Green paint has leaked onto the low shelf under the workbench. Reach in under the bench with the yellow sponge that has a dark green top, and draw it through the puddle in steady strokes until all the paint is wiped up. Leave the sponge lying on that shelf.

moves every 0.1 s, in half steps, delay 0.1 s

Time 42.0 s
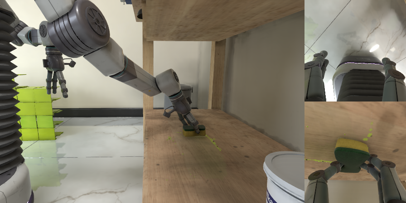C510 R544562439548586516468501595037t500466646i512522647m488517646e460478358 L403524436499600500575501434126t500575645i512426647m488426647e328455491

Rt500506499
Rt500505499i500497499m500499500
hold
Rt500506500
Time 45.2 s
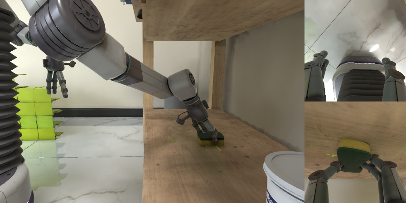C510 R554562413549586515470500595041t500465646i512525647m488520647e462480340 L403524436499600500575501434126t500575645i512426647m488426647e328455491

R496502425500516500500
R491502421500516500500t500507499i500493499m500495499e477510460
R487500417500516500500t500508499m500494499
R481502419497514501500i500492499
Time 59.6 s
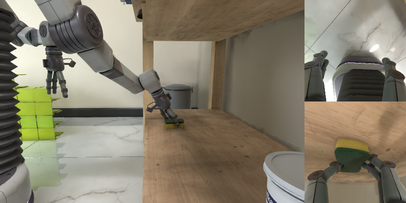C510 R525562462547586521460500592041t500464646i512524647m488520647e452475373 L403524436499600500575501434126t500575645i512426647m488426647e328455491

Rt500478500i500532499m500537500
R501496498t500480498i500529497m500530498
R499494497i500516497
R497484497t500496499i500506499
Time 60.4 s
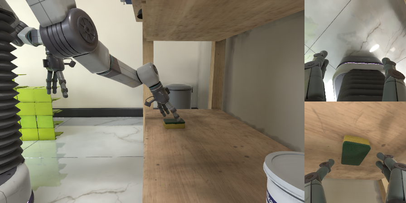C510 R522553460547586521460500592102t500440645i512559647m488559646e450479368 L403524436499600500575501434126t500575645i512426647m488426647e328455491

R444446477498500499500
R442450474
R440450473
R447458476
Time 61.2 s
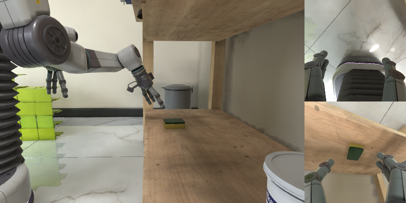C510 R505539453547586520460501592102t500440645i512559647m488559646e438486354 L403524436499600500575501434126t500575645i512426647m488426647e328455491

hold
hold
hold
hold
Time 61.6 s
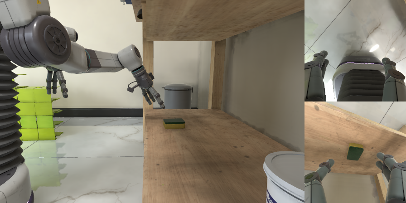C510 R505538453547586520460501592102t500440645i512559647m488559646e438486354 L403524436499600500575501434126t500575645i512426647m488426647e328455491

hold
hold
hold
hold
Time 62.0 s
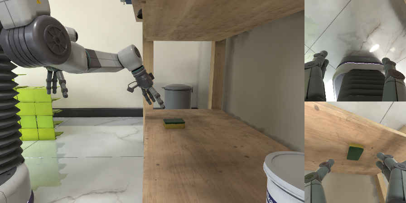C510 R505538453547586520460500592102t500440645i512559647m488559646e438486354 L403524436499600500575501434126t500575645i512426647m488426647e328455491

hold
hold
hold
hold
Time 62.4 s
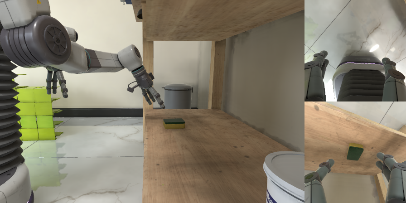C510 R505538453547586520460500592102t500440645i512559647m488559646e438486354 L403524436499600500575501434126t500575645i512426647m488426647e328455491

done
